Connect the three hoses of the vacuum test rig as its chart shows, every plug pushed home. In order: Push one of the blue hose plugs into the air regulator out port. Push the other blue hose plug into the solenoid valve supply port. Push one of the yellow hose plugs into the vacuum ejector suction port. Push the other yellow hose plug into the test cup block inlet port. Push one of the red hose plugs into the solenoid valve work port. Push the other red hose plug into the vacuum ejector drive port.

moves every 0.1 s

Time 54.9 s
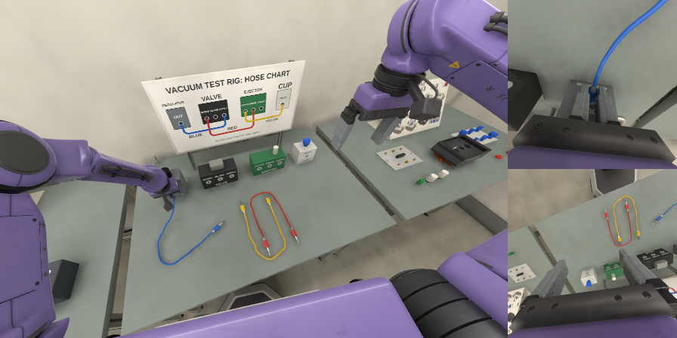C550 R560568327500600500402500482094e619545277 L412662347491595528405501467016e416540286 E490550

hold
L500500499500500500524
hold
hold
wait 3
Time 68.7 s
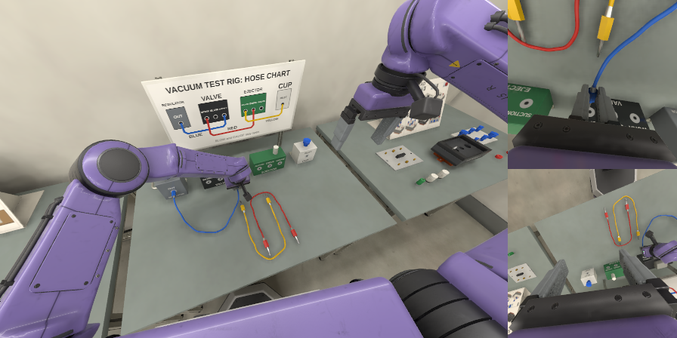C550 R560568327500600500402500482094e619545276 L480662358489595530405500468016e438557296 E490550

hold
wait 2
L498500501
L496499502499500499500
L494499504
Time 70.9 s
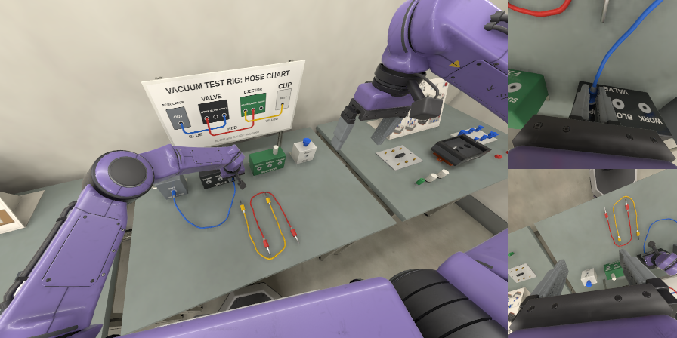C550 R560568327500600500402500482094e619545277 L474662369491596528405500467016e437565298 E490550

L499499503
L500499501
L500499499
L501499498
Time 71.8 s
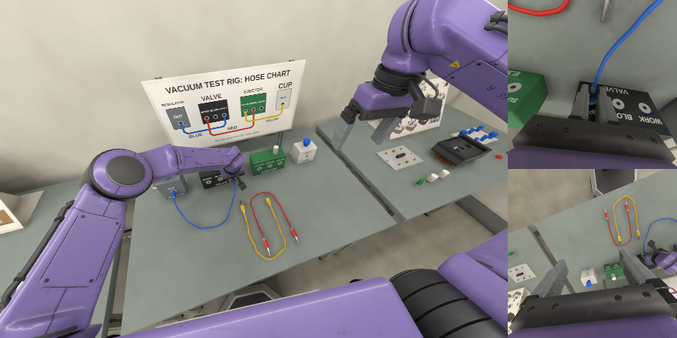C550 R559569327500600500402500482093e619545276 L475662368490595529405500467031e437564297 E490550

R476531502502499500460
R470539503503499501478
R465546504504499501500
R463549504505498502500 L499499500
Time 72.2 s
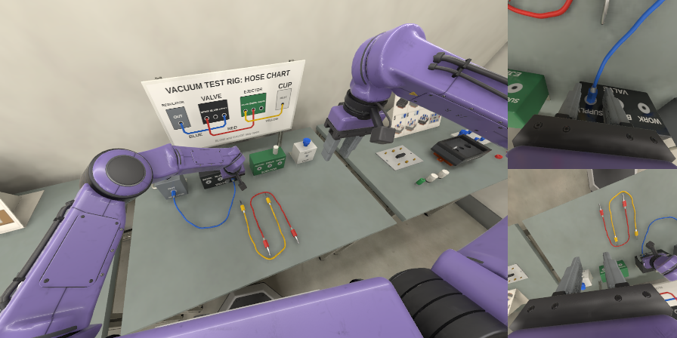C550 R551579327500600503402501481040e618547281 L475662368490595529405500467040e437563297 E490550

R461550504505498502500e489507522 L500489496
R461549504505498502500e487507524 L500478492
R461550504505497502500 L494468486e489466492
R461550504506497502500 L483464480500499500500
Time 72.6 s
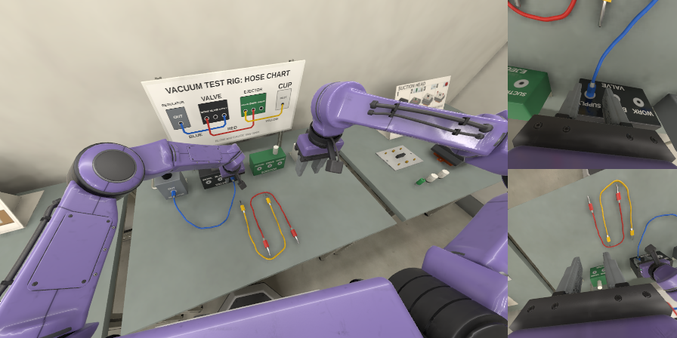C550 R536600329499600509402501479040e613549289 L474656366490595529405500468040e435557296 E490550

R460550503506497502500 L469466474499498500500
R460550503506498502500 L459471470499497500500
R460550503506498502500e472509530 L451479469499497500500
R460550504506498503500e470513530 L447485469499496500500
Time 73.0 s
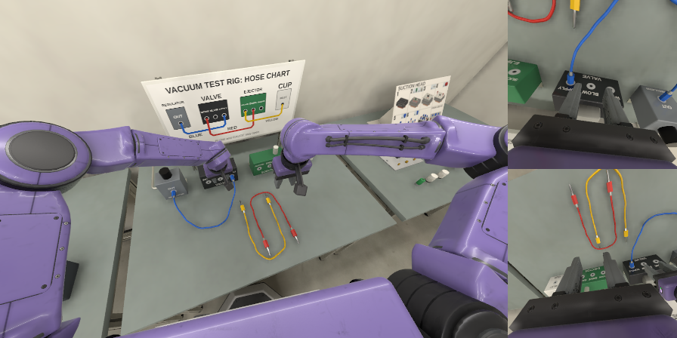C550 R522617331497599515403501476040e604550300 L462645356490595529406501465040e423543289 E490550

R461550504506498503500e466516530 L445489470499496500500
R461550504506498503500e464515528 L445490470499495501500
R461550504506498502500e462518527 L445490470500495501500
R461550504506498502500e460521525 L445490469500495501500
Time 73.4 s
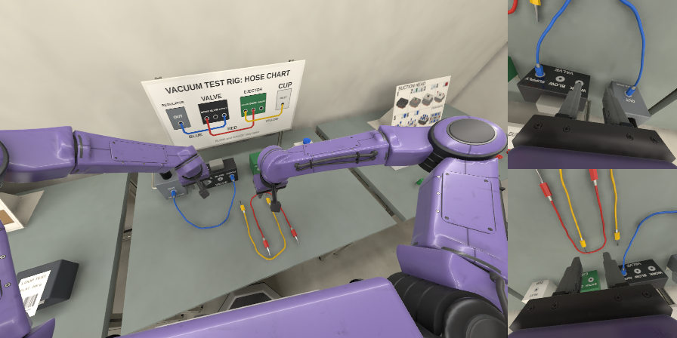C550 R510633332495598521404500474040e591556310 L445641347488595529408501461040e409535279 E490550

R460549504505498502500e458525523 L445490469499495500500
R461548504505498502500e458526519 L445491470499496500500
R465544503504498502500e461526515 L445491470499496500500e468490461
R470537503504498502500e467523510 L445491470499496501500
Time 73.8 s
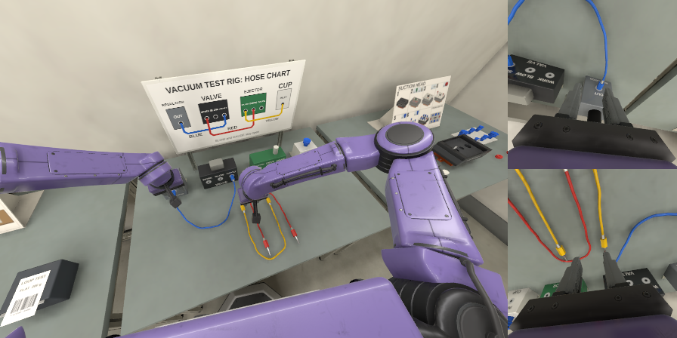C550 R495652334492596527404501471040e575564317 L424637335487595528410501456040e396530266 E490550

R477527502e475518507 L445489470499495501500
R484519501e483514504 L447490470500496501500e474496455
R492510501 L452491473500496501500
L460495477
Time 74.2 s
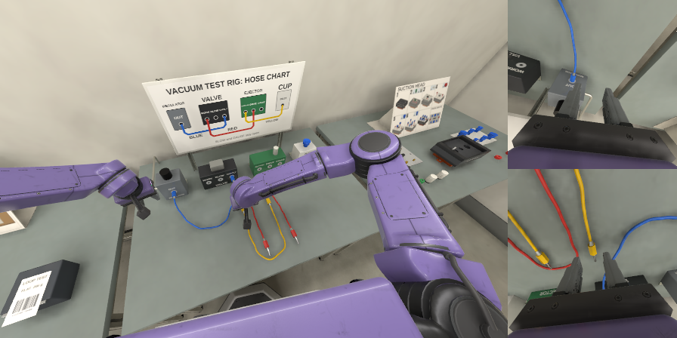C550 R488661334491595529405500470040e568570319 L405634325486595528413501451040e387529250 E490550

R499500501501500500500 L469494483499498501500
L478496488
L487498493
hold
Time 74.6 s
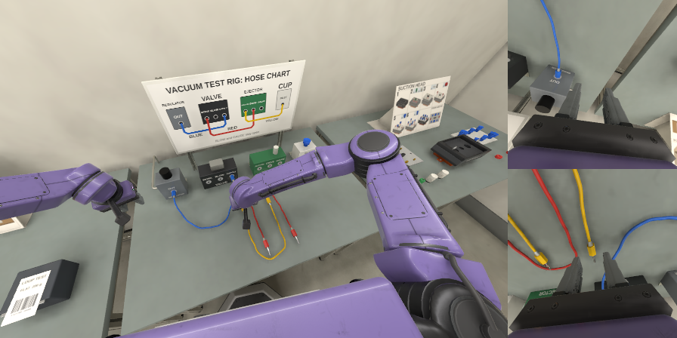C550 R488661334491595530405500470040e568570319 L396632320485595527413500450040e383529242 E490550

hold
hold
hold
R501509501
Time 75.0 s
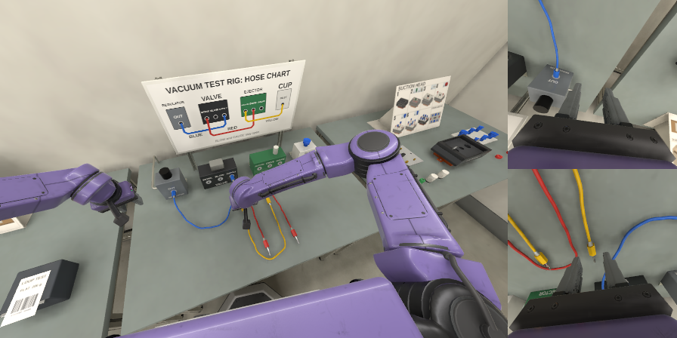C550 R488661334491595530405500470040e568570319 L396632320484595526413500450040e383529242 E490550

R500518501
R500525502
R500525502500499501500
R500521502e498514500
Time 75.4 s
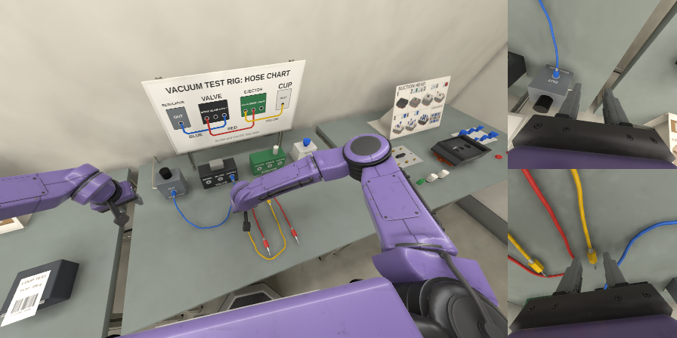C550 R488667335491595530405500470040e566574320 L396632320484595526413500450040e383529242 E490550

R501515501e499511500
R500508500e499507500
Re501504500 Le499500500
hold
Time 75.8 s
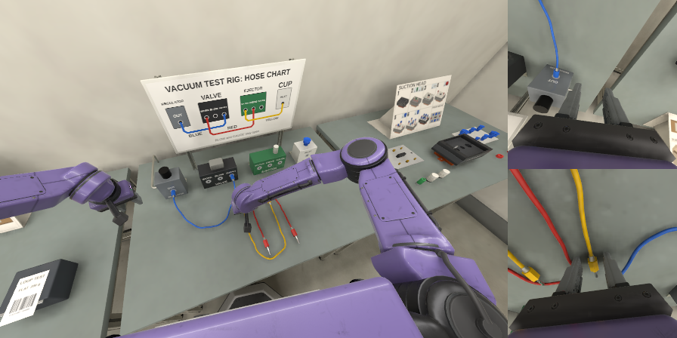C550 R488671335490595529405500469040e566576320 L396631320484595526413500450040e383529241 E490550

R500499500500500500487
hold
R501500500
hold
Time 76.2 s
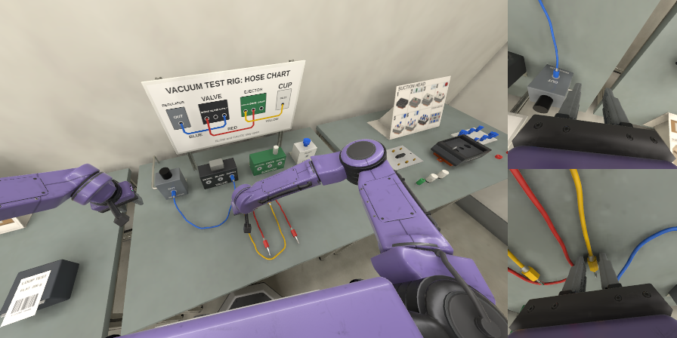C550 R488672335490595529405500469027e566577319 L396632320484595526413500450040e383529242 E490550

R500500500500500500473
hold
R500500500
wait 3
R502490502
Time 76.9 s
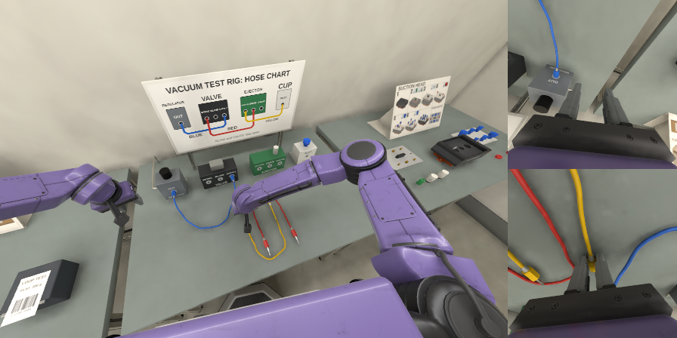C550 R488672335490595529405500469016e566577320 L396632320484595526413500450040e383529242 E490550

R505478504
R510464509
R515457513e522476496
R523457521e531477493
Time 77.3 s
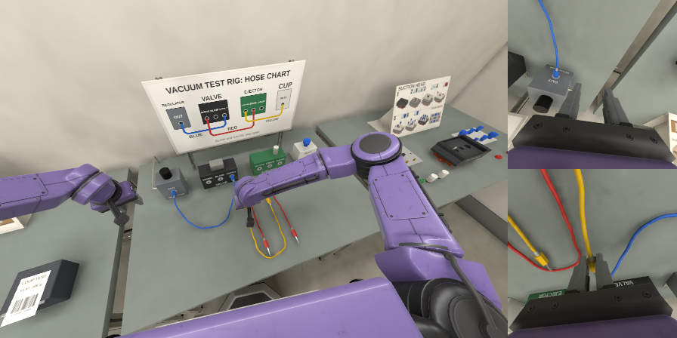C550 R490664337490595530405500469016e571570319 L396632320484595526413500450040e383529242 E490550

R530462528e534483491
R537475536e536489489
R540487540e533497489
R538502544e524507492
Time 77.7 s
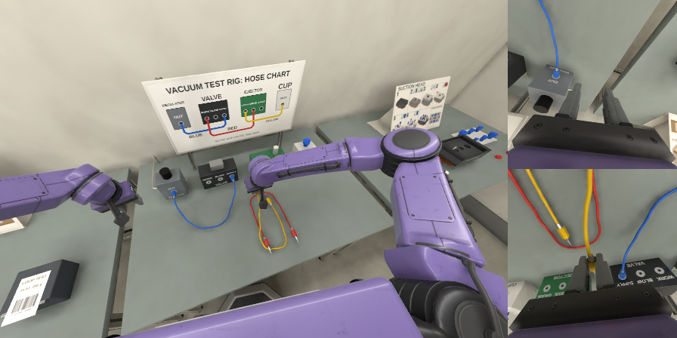C550 R501652347490595529405499469016e583566315 L396632320484595527413500450040e383530242 E490550

R532512546e513511496
R519521542500499499500e500514501
R508524534e490516505
R499521524e489516505
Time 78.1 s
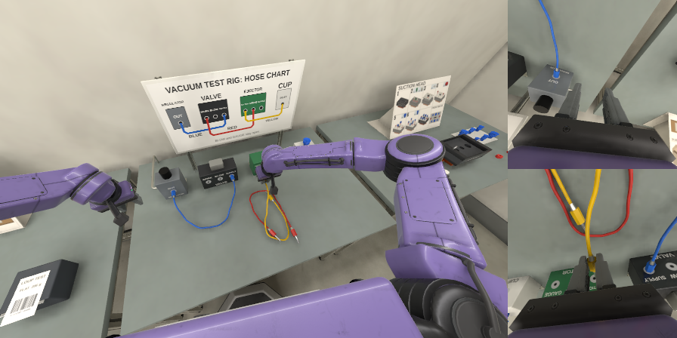C550 R511656363490595529405500468016e585570315 L396632320484595527413500450040e383529241 E490550

R497516516e488512505
R497510508
hold
hold
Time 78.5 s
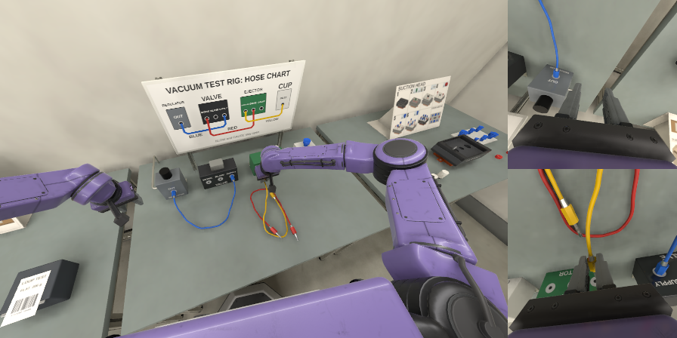C550 R510662368491595529405500468016e582574316 L396632320484595527413500450040e383529242 E490550

hold
hold
hold
hold
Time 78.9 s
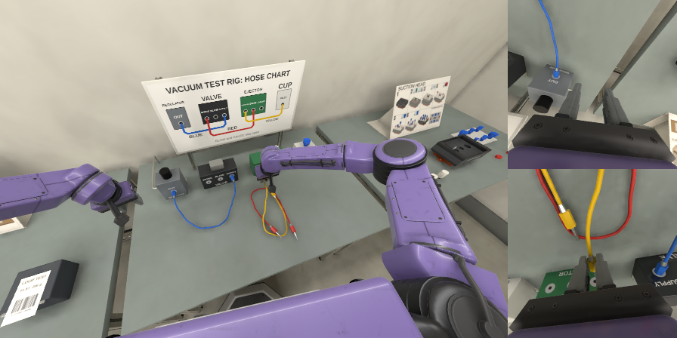C550 R510662368491595529405500468016e582574316 L396632320484595526413500450040e383529242 E490550

hold
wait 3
R501500503
R502499505
R502499507499500500500
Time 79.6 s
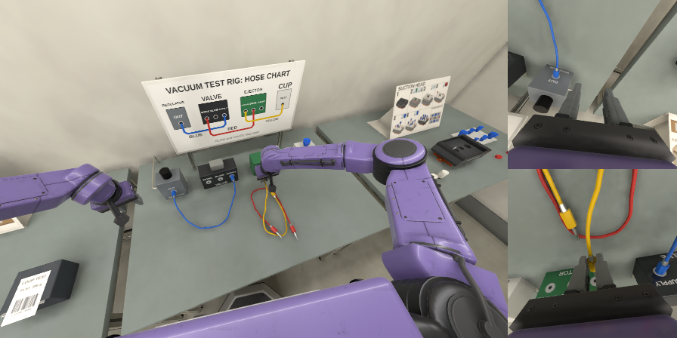C550 R511662369491595529405500468016e582574316 L396632320484595526413500450040e383529242 E490550

R501499508
R499500509
R498500511
R497499512
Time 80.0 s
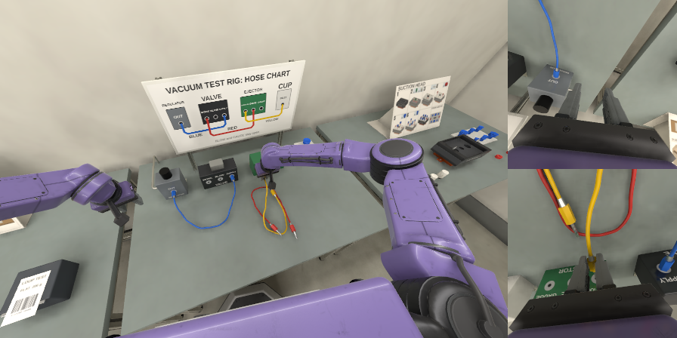C550 R511662372491596528405500468016e581574317 L396632320484595526413500450040e383529242 E490550

R496499512
R495499512
R496499513
R496500513
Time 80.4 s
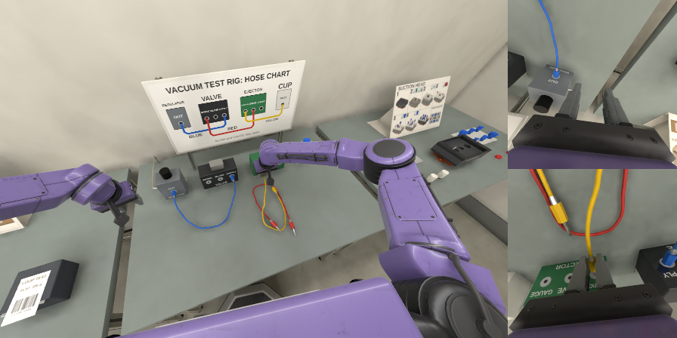C550 R509662376491596528405500468016e577575318 L396632320484595527413500450040e383529242 E490550

R495500515
R495500516
R495499516e491506502
R495499515502500501500
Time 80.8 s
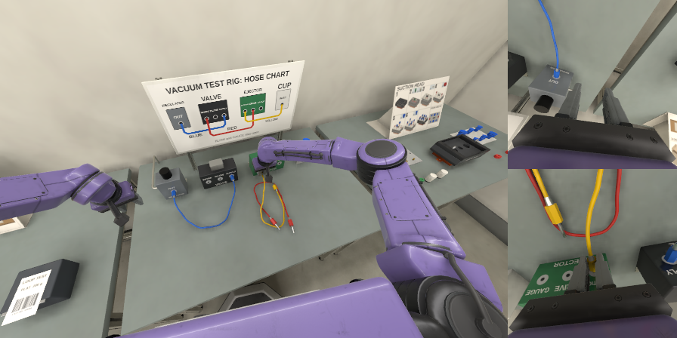C550 R508662379491596526405500468016e574576319 L396632320484595527413500450040e383529243 E490550

R496499513
hold
hold
hold
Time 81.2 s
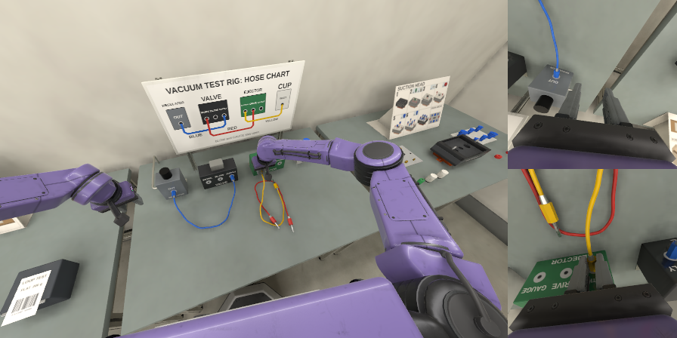C550 R507662381491596527405500468016e573577319 L396632320484595527413500450040e383529242 E490550

hold
hold
R499498503
R500498501
